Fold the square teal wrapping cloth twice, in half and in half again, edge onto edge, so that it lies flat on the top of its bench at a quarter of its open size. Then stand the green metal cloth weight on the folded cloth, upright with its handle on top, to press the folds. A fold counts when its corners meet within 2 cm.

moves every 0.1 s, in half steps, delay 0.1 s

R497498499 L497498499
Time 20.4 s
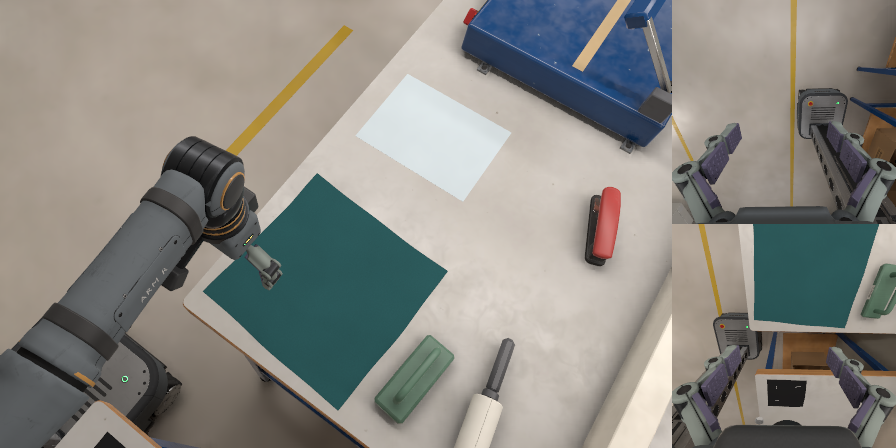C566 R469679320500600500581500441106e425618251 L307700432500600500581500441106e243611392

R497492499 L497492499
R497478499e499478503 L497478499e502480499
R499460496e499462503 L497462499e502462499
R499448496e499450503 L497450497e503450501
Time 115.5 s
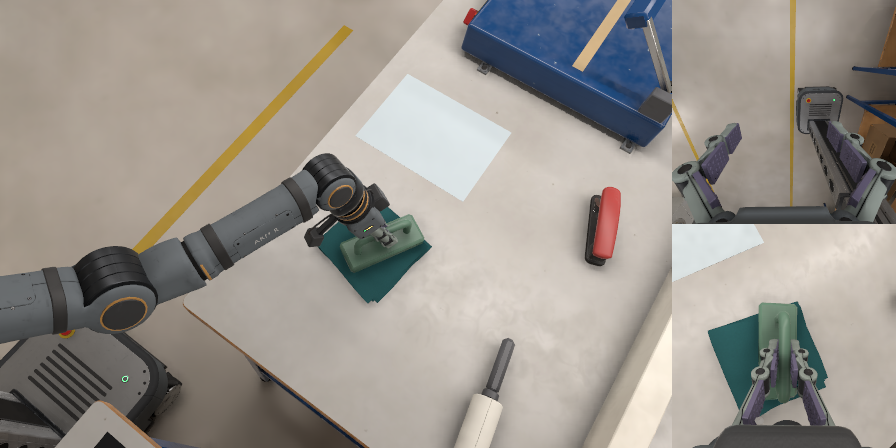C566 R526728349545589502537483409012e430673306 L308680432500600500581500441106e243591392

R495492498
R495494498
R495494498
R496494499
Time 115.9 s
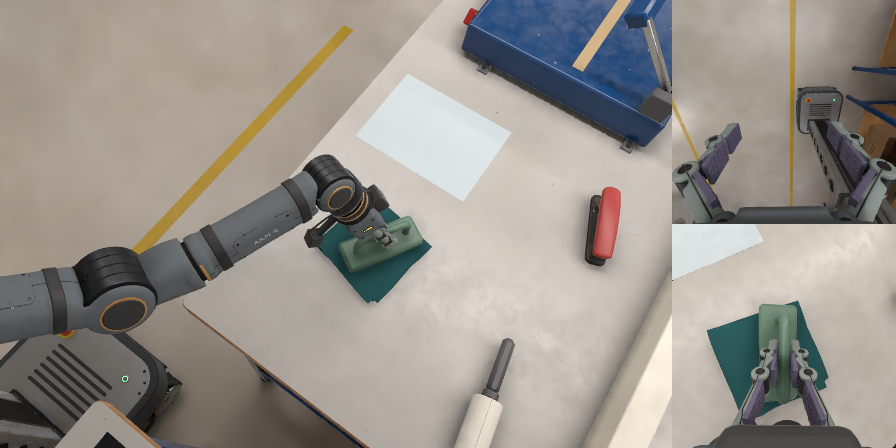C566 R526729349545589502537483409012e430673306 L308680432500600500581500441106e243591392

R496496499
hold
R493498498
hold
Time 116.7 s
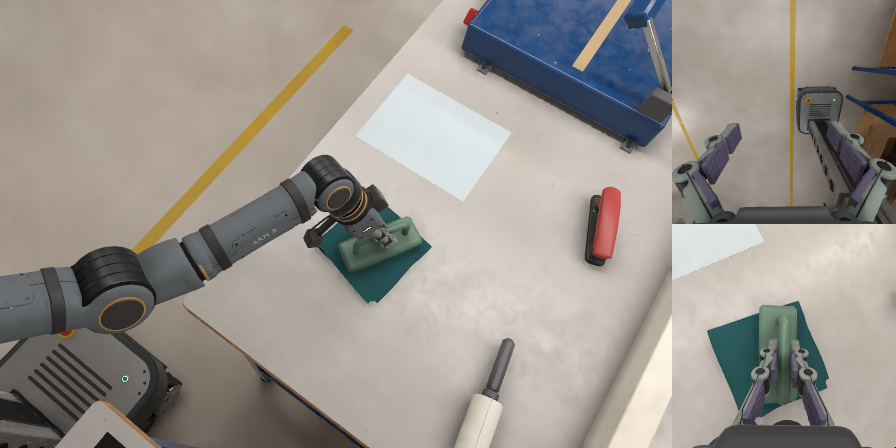C566 R526729349546589502537483409012e430673306 L307680432500600500581500441106e243591392

hold
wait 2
R495490498
R497500499500500500534
hold
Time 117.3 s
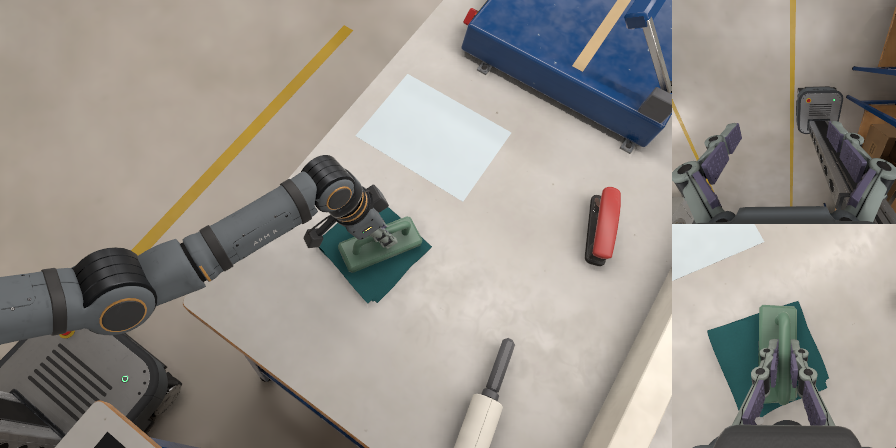C566 R526729349546589502537483409012e430674306 L308680432500600500581500441106e243591392

hold
hold
hold
hold
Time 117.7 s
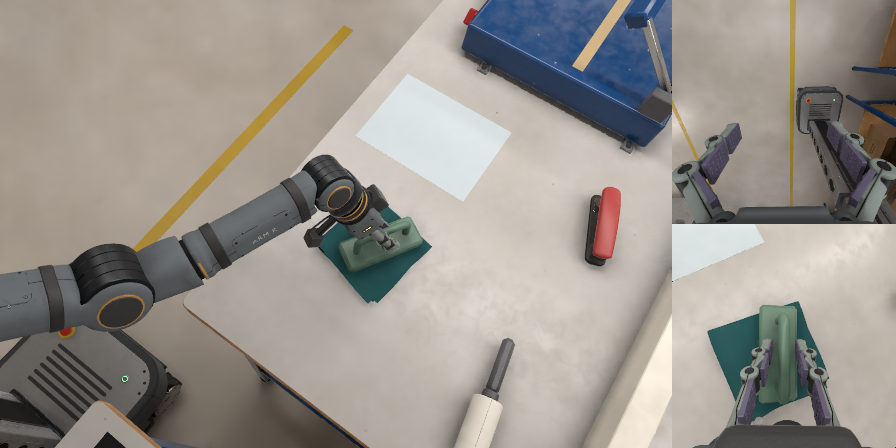C566 R526729349546589502537483409037e430672307 L307680432500600500581500441106e243591392

hold
hold
R495496498
R492488496
R486476497
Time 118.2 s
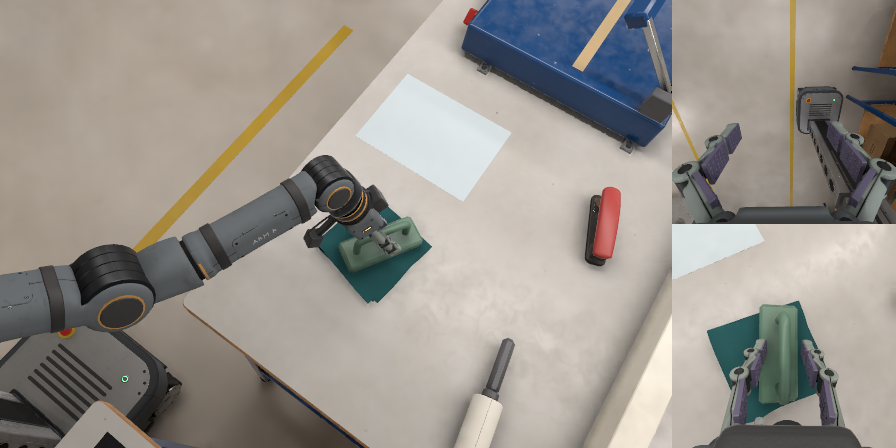C566 R526729349546589502537483409047e430673307 L307680432500600500581500441106e243591392

R477456495
R466440495500500500510
R458422496
R450414497500500500520
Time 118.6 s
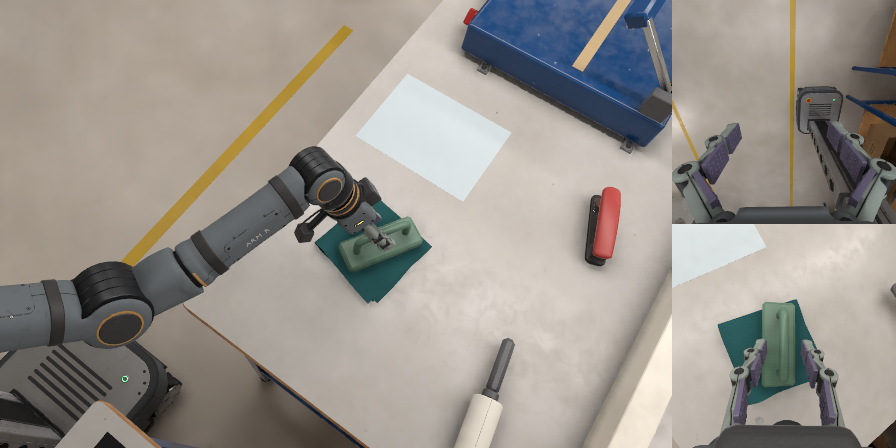C566 R522721349546589502537483409048e429677303 L307680432500600500581500441106e243591392

R432410495
R415414494501500502513
R400424493
R392434494499500503515
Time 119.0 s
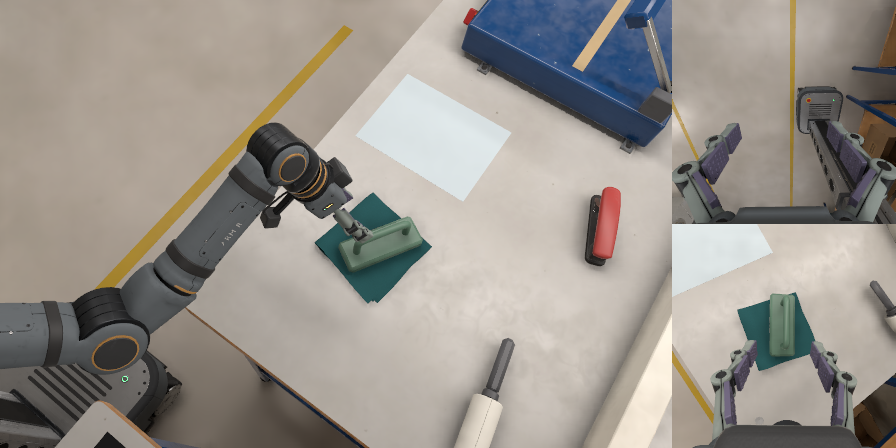C566 R509705349547588503537483409075e427682295 L307680432500600500581500441106e243591392

R387448494
R390460495499502503511
R402472495
R420482495
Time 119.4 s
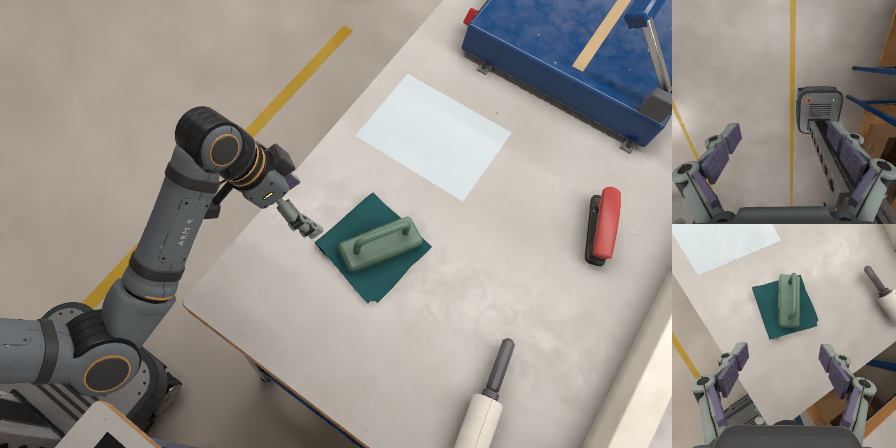C566 R489695348547588502537483409092e424687289 L307680432500600500581500441106e243591392

R449492495
hold
R495498498
hold
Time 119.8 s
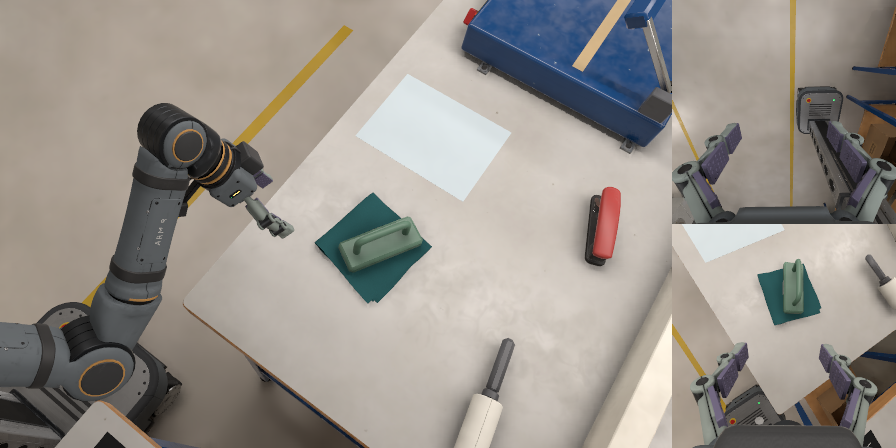C566 R480694347547588502536483409092e421690288 L307680432500600500581500441106e243591392

hold
R499498498
hold
R501500497
R504502499
hold
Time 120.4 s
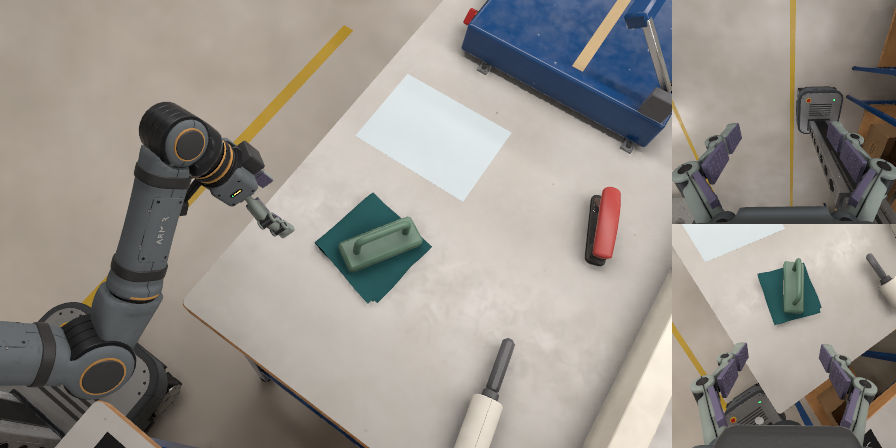C566 R480694347546589502537483408092e421690289 L307680432500600500581500441106e243591392

hold
R499500498
hold
hold
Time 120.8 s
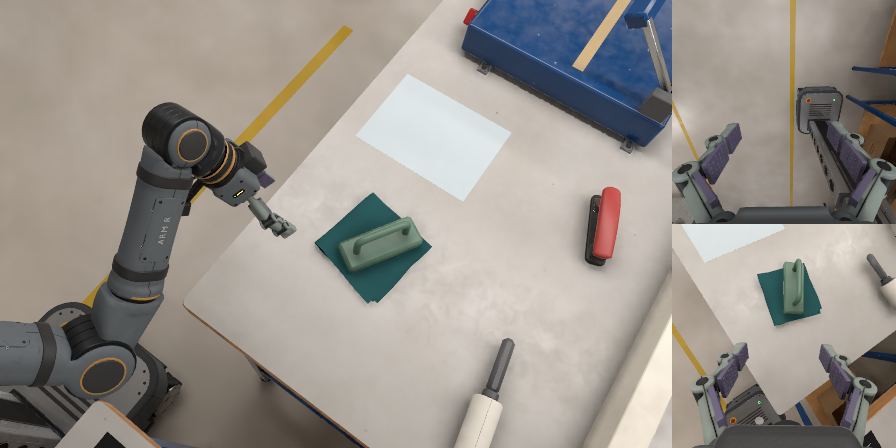C566 R481695348546589502537483408092e421690289 L307680432500600500581500441106e243591392

hold
hold
hold
hold
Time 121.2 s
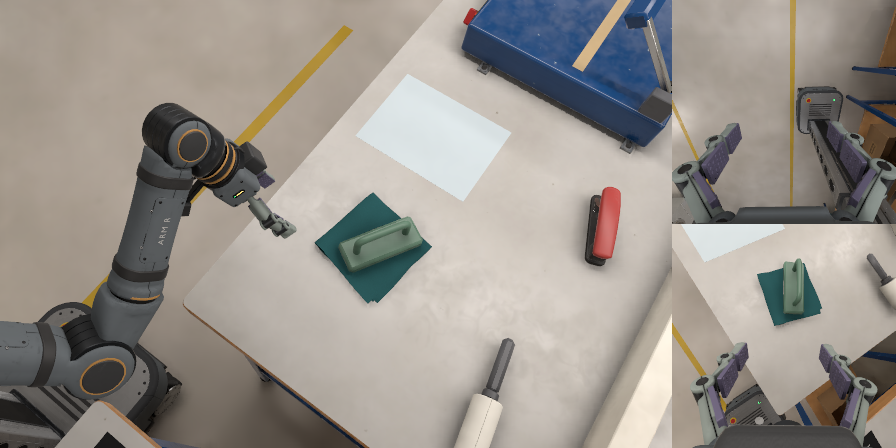C566 R481695348546589502536483408092e421690289 L307680432500600500581500441106e243591392

hold
hold
hold
hold
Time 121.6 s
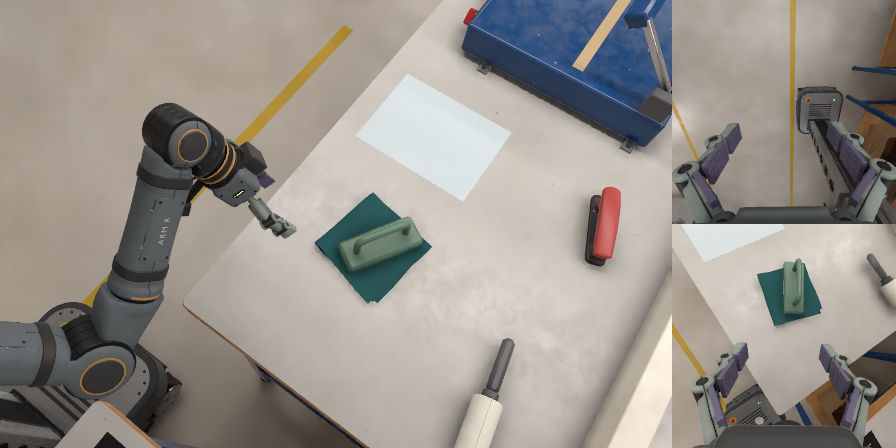C566 R481695348546589502537483408092e421690289 L307680432500600500581500441106e243591392

done
